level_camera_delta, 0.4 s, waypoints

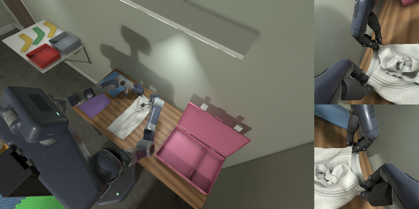R 27 1102 633, 4 100 5, -21 -4 98, 0, tips 15 39 125, 21 54 127, 2 52 126, -13 47 121, -28 49 109. L -89 1101 704, 4 100 6, -99 5 -11, 0, tips 14 -41 125, 21 -55 127, 5 -53 126, -12 -47 121, -28 -49 109. Base. Camera 1161, 5 87 49, 100 -6 0

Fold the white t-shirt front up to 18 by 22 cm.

R481472472505500496500t505538479i498476489m503490495r500500500l500500500 L482472476505500496500t505462480i499523489m500510495l500500500 B500500500
